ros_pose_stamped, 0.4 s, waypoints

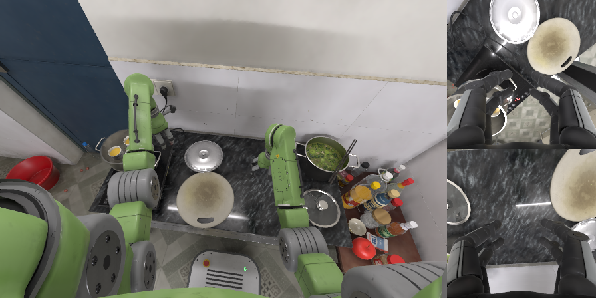R 476 -122 964, 0 0 -100, 5 100 0, 66, tips 18 -41 147, 18 40 147, -18 41 147, -18 -41 147. L 522 307 1061, -5 -6 -100, -69 -72 8, 31, tips 18 24 147, 18 -24 147, -18 -23 146, -18 24 147. Base. Camera 104 10 1672, 55 7 -83, 12 -99 0
right_pose: {position: {x: 0.4763, y: -0.1217, z: 0.9639}, orientation: {x: 0.027, y: 1.000, z: 0.002, w: 0.002}}
right_gripper: {position: 0.0656}
right_thumb: {thumb_x: 0.0182, thumb_y: -0.0412, thumb_z: 0.1468}
right_index: {index_x: 0.0184, index_y: 0.0404, index_z: 0.1469}
right_middle: {middle_x: -0.0184, middle_y: 0.0405, middle_z: 0.1467}
right_ring: {ring_x: -0.0184, ring_y: -0.0408, ring_z: 0.1470}
left_pose: {position: {x: 0.5224, y: 0.3069, z: 1.0611}, orientation: {x: 0.927, y: -0.374, z: -0.011, w: 0.037}}
left_gripper: {position: 0.0311}
left_thumb: {thumb_x: 0.0180, thumb_y: 0.0235, thumb_z: 0.1467}
left_index: {index_x: 0.0184, index_y: -0.0236, index_z: 0.1468}
left_middle: {middle_x: -0.0184, middle_y: -0.0234, middle_z: 0.1464}
left_ring: {ring_x: -0.0184, ring_y: 0.0242, ring_z: 0.1469}
base: {forward: 0.0000, left: 0.0000, turn_left: 0.000}

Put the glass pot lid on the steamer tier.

right_pose: {position: {x: 0.4350, y: -0.2634, z: 0.9145}, orientation: {x: 0.039, y: 0.999, z: -0.001, w: 0.001}}
right_gripper: {position: 0.0661}
right_thumb: {thumb_x: 0.0182, thumb_y: -0.0413, thumb_z: 0.1468}
right_index: {index_x: 0.0184, index_y: 0.0408, index_z: 0.1470}
right_middle: {middle_x: -0.0184, middle_y: 0.0409, middle_z: 0.1468}
right_ring: {ring_x: -0.0184, ring_y: -0.0412, ring_z: 0.1471}
left_pose: {position: {x: 0.5224, y: 0.3065, z: 1.0612}, orientation: {x: 0.927, y: -0.374, z: -0.011, w: 0.036}}
left_gripper: {position: 0.0314}
left_thumb: {thumb_x: 0.0180, thumb_y: 0.0234, thumb_z: 0.1467}
left_index: {index_x: 0.0184, index_y: -0.0239, index_z: 0.1469}
left_middle: {middle_x: -0.0184, middle_y: -0.0237, middle_z: 0.1465}
left_ring: {ring_x: -0.0184, ring_y: 0.0246, ring_z: 0.1465}
base: {forward: 0.0001, left: 0.0000, turn_left: 0.000}
